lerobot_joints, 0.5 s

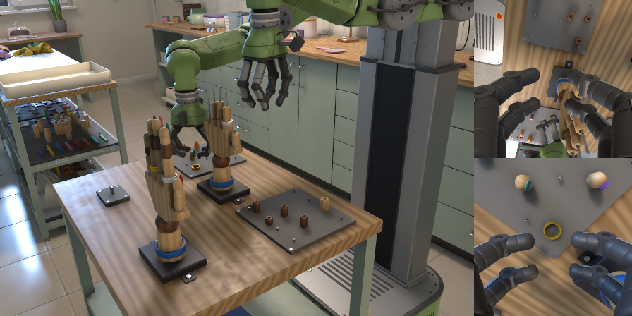R joints -8 10 51 25 147 105 22, 570 -126 832, -2 0 -100, -69 73 1, 33, tips 18 -24 131, 18 24 130, -18 24 130, -18 -24 130. L joints -12 -14 90 37 59 -147 -97, 502 109 1021, 1 0 -100, 98 21 1, 28, tips 19 22 146, 18 -22 147, -18 -22 146, -18 22 146. Torso joints 773. Base. Camera 1010 800 1269, -48 -78 -40, -84 54 -5
{"right_j1.pos": -8.3, "right_j2.pos": 10.1, "right_j3.pos": 50.8, "right_j4.pos": 24.8, "right_j5.pos": 147.2, "right_j6.pos": 104.6, "right_j7.pos": 22.0, "right_grip.pos": 26, "right_thumb_x.pos": 18.1, "right_thumb_y.pos": -24.3, "right_thumb_z.pos": 130.8, "right_index_x.pos": 18.4, "right_index_y.pos": 24.4, "right_index_z.pos": 130.4, "right_middle_x.pos": -18.4, "right_middle_y.pos": 23.7, "right_middle_z.pos": 130.4, "right_ring_x.pos": -18.4, "right_ring_y.pos": -23.6, "right_ring_z.pos": 130.4, "left_j1.pos": -11.9, "left_j2.pos": -14.1, "left_j3.pos": 89.5, "left_j4.pos": 37.3, "left_j5.pos": 59.3, "left_j6.pos": -146.9, "left_j7.pos": -96.6, "left_grip.pos": 22, "left_thumb_x.pos": 18.6, "left_thumb_y.pos": 22.0, "left_thumb_z.pos": 146.2, "left_index_x.pos": 18.4, "left_index_y.pos": -21.8, "left_index_z.pos": 146.9, "left_middle_x.pos": -18.4, "left_middle_y.pos": -21.8, "left_middle_z.pos": 146.4, "left_ring_x.pos": -18.4, "left_ring_y.pos": 21.7, "left_ring_z.pos": 146.4, "t1.pos": 773.4, "forward.pos": 0.0, "left.pos": 0.0, "turn_left.pos": 0.0}

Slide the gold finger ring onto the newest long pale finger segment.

{"right_j1.pos": -8.9, "right_j2.pos": 13.8, "right_j3.pos": 45.0, "right_j4.pos": 24.0, "right_j5.pos": 149.8, "right_j6.pos": 99.3, "right_j7.pos": 23.2, "right_grip.pos": 26, "right_thumb_x.pos": 18.1, "right_thumb_y.pos": -24.8, "right_thumb_z.pos": 130.6, "right_index_x.pos": 18.4, "right_index_y.pos": 24.4, "right_index_z.pos": 130.3, "right_middle_x.pos": -18.4, "right_middle_y.pos": 23.9, "right_middle_z.pos": 130.5, "right_ring_x.pos": -18.4, "right_ring_y.pos": -23.2, "right_ring_z.pos": 130.3, "left_j1.pos": 0.1, "left_j2.pos": -28.6, "left_j3.pos": 79.5, "left_j4.pos": 54.6, "left_j5.pos": 49.8, "left_j6.pos": -134.4, "left_j7.pos": -108.6, "left_grip.pos": 22, "left_thumb_x.pos": 18.7, "left_thumb_y.pos": 22.0, "left_thumb_z.pos": 146.2, "left_index_x.pos": 18.4, "left_index_y.pos": -21.6, "left_index_z.pos": 146.9, "left_middle_x.pos": -18.4, "left_middle_y.pos": -21.6, "left_middle_z.pos": 146.5, "left_ring_x.pos": -18.4, "left_ring_y.pos": 21.4, "left_ring_z.pos": 146.4, "t1.pos": 773.4, "forward.pos": 0.0, "left.pos": 0.0, "turn_left.pos": 0.0}
